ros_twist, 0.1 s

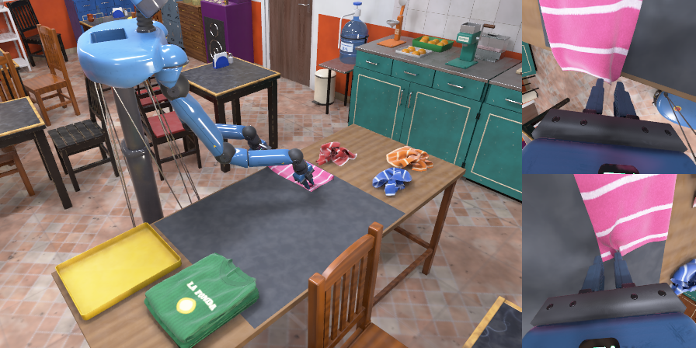R 640 -329 841, 42 13 -90, 85 29 44, 22. L 525 -18 838, 40 16 -90, -85 -29 -43, 22. Base. Camera -120 -1742 1981, 28 78 -56, 93 -36 -3

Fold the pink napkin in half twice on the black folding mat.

right_twist: {linear: {x: -0.047, y: -0.014, z: 0.094}, angular: {x: 0.00, y: 0.00, z: 0.00}}
right_gripper: {position: 0.022}
left_twist: {linear: {x: -0.048, y: -0.015, z: 0.094}, angular: {x: 0.00, y: 0.00, z: 0.00}}
left_gripper: {position: 0.022}
cmd_vel: {linear: {x: 0.000, y: 0.000}, angular: {z: 0.00}}
